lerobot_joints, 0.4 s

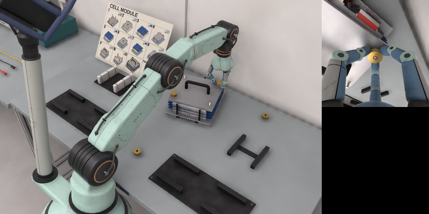R joints 4 45 39 1 85 63, 640 -40 94, 0 0 -100, 40 -92 0, 24, tips 0 -20 146, 16 9 146, -17 10 146. Torso joints 169. Base. Camera -400 -621 991, 56 50 -66, 65 -76 -2
{"j1.pos": 3.7, "j2.pos": 45.2, "j3.pos": 39.4, "j4.pos": 0.8, "j5.pos": 84.6, "j6.pos": 62.6, "grip.pos": 17, "thumb_x.pos": 0.0, "thumb_y.pos": -20.3, "thumb_z.pos": 146.3, "index_x.pos": 16.4, "index_y.pos": 9.5, "index_z.pos": 146.3, "middle_x.pos": -17.3, "middle_y.pos": 10.0, "middle_z.pos": 146.2, "t1.pos": 169.0, "forward.pos": 0.0, "left.pos": 0.0, "turn_left.pos": 0.0}

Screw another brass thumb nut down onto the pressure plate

{"j1.pos": 3.8, "j2.pos": 45.0, "j3.pos": 39.7, "j4.pos": 1.0, "j5.pos": 84.4, "j6.pos": 113.5, "grip.pos": 6, "thumb_x.pos": 0.0, "thumb_y.pos": -10.4, "thumb_z.pos": 142.6, "index_x.pos": 2.2, "index_y.pos": 4.9, "index_z.pos": 139.5, "middle_x.pos": -5.2, "middle_y.pos": 2.8, "middle_z.pos": 140.3, "t1.pos": 169.1, "forward.pos": -0.2, "left.pos": -0.1, "turn_left.pos": 0.0}
